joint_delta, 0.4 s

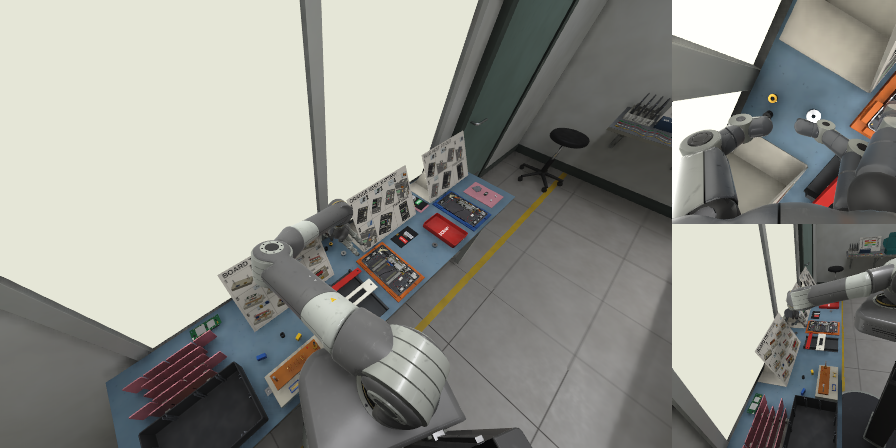R joints -36 99 -70 85 92 70 54, 716 -78 93, 26 -2 -97, -64 -76 -16, 26, tips 0 -26 158, 30 125 157, 0 23 160, -30 124 157. Torso joints 995. Base. Camera 15 134 1061, 62 -19 -76, -29 -96 0

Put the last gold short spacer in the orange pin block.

R581546453259321547671501t500499500i500500500m500500500r500500500 B500500500
